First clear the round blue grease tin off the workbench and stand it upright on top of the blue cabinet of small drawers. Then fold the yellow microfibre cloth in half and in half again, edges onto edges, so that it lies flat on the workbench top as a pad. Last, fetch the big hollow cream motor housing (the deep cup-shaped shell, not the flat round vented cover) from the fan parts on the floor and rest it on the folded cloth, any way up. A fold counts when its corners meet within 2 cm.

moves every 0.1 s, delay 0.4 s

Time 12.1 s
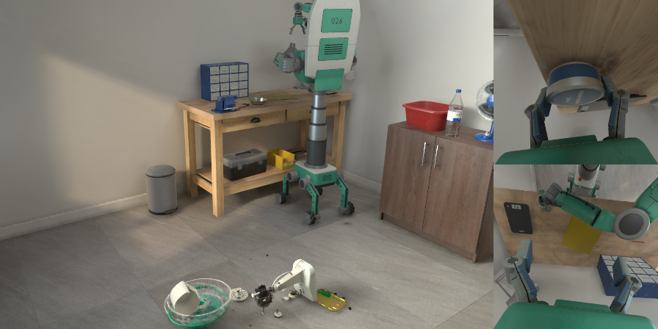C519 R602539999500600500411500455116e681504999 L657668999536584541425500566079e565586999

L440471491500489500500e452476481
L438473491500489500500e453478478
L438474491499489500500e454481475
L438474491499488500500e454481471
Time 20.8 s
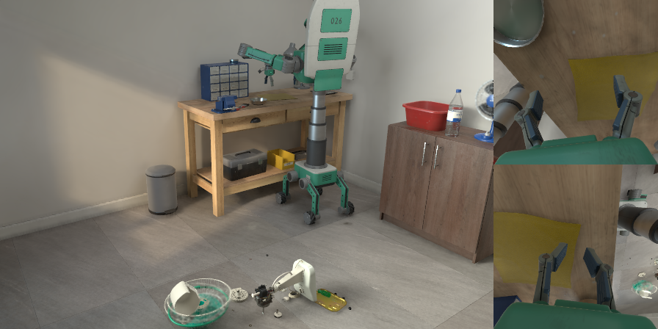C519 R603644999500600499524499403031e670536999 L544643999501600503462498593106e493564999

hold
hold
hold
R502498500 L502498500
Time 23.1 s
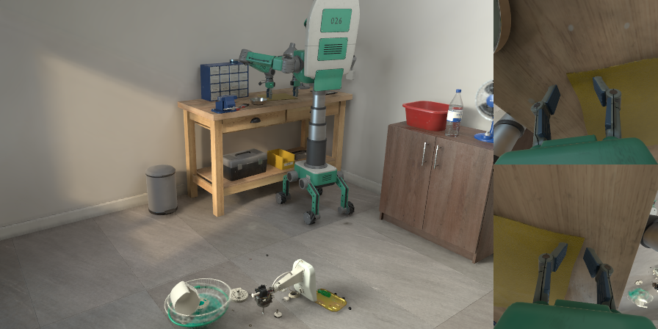C519 R603668999500600500530500404031e659549999 L544668999500600500470500596046e495576999

hold
hold
R501500500
R502501500 L501501499
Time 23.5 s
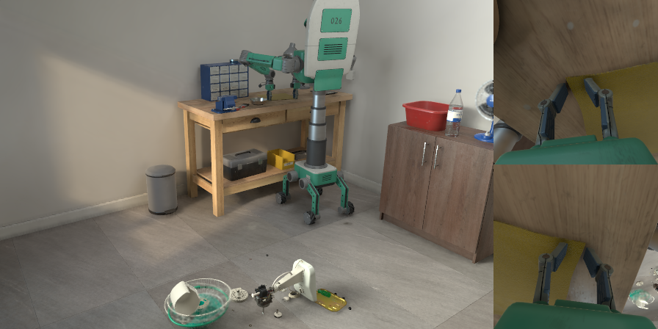C519 R603672999500600500530500404031e656552999 L544672999500600500470500596031e495579999

hold
R501501499 L501501499
R501502499
L501502499
R502502499499500500500
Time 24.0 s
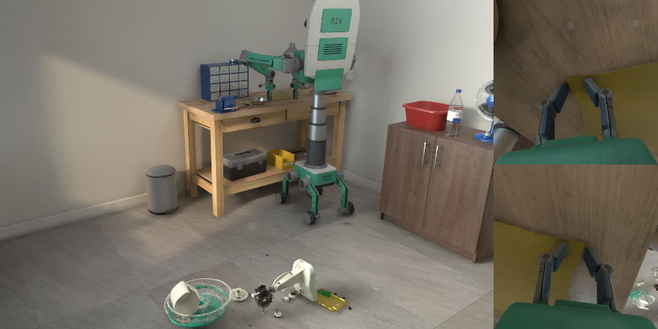C519 R603672999500600500530501404031e656552999 L544672999500600501470499596031e495579999

hold
hold
R502502499499500500490 L502501498499500500490
R502502499499500500490 L502501498499500500490
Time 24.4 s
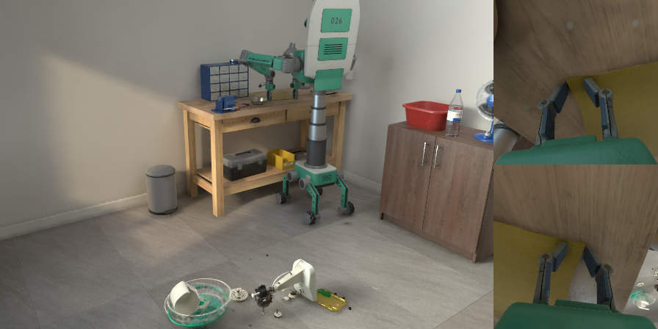C519 R603672999499600501529501404030e656552999 L544672999500600501470499596030e495579999

R502502498499500500490 L501502498499500500490
R502502498
R502502498499500499490 L501502498499500500490
R502502499499500499490 L501502498499500500490
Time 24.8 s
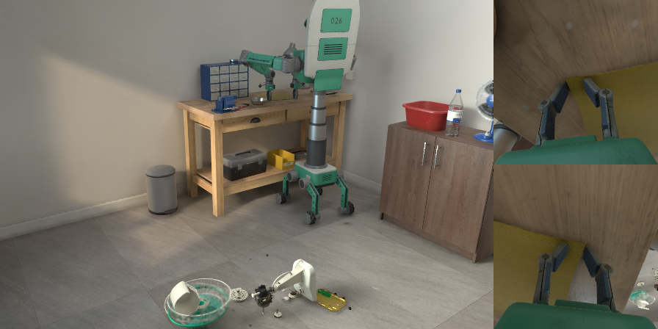C519 R603672999499600501529501404030e656552999 L544672999500600501470499595030e495579999

R501501499500500500494 L501502498499500500490
R501502499500500500494
R501502499500500500494
L501502498500501500494
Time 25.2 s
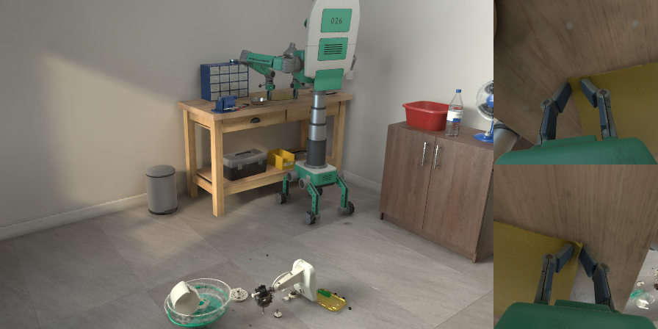C519 R603673999499600500529500404010e656553999 L544672999500600501470499595021e495579999

R502502499499500500500 L502502498499501500494
R502502499 L501502498499500500500
L501502499
hold
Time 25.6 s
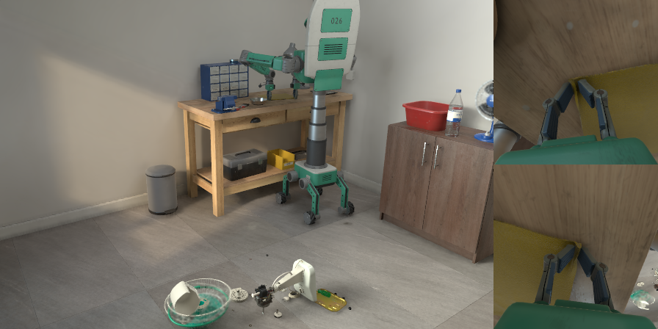C519 R603673999500600501529501404006e655553999 L544672999500600501470499595012e495579999

R501502499499500500490
hold
hold
hold
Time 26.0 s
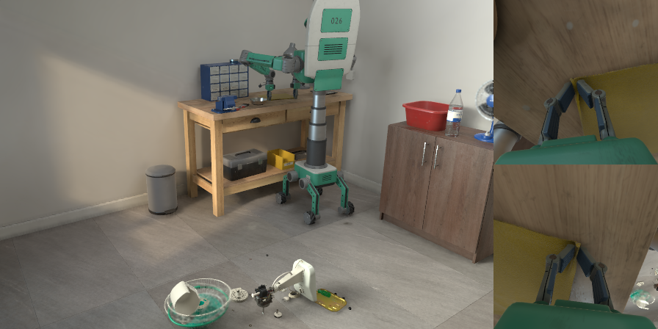C519 R603673999499600500529501404005e656552999 L544672999499600501470499596006e495579999

R502502499
hold
L501501499
hold
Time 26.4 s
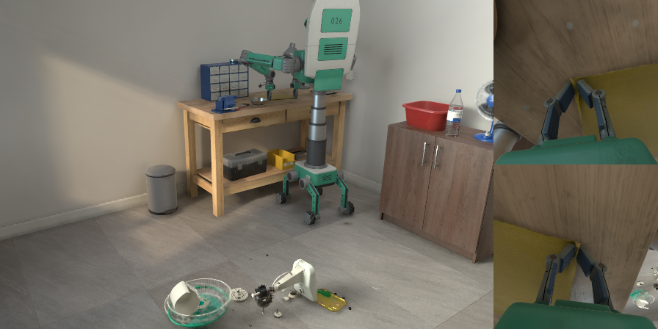C519 R603673999499600500529500404005e656553999 L544672999499600500470499596006e495579999

L501502499
hold
hold
R502503499
hold
hold
R502502499
hold
hold
hold
R502503499
hold
R502502499
hold
hold
hold
hold
hold
hold
R502503499
hold
hold
R502502499
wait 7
R509500488 L508499488
R516498477 L516497477
R524497466 L523496466500500500490e496498493
R527496460 L527496460e495499493
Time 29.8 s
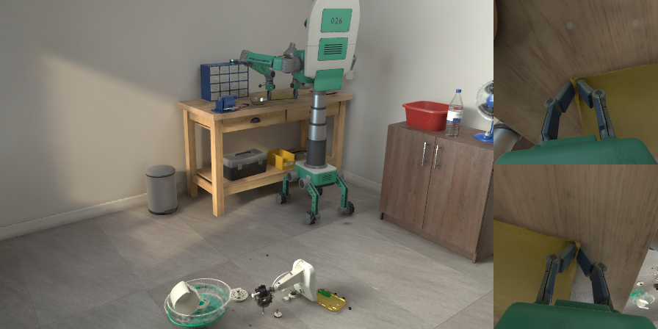C519 R603673999499600500529500404005e656553999 L544672999500600500470499596006e495579999

R528496459e485481477 L527496459e498500495
R526496462e484482475 L526495462e500500498
R522496470e490488481 L521496470
R517494480e501494495 L516493480
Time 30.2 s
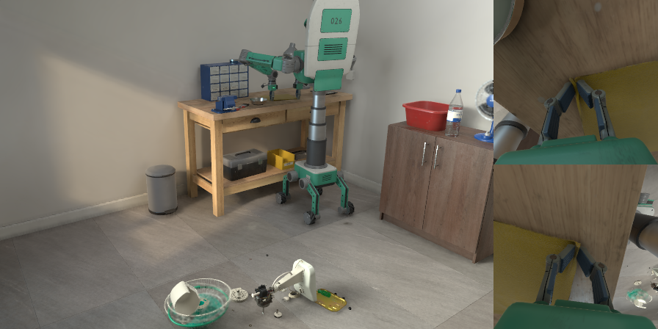C519 R609672999499600500529500404005e654547999 L551672999500600501470499595005e495577999

R508488496498500499500 L508487496498500499500
R501482511497500499500 L501481512496500499500
R496475524496500499500 L495475525495500499500
R493471530495500499500 L493470531495500499500
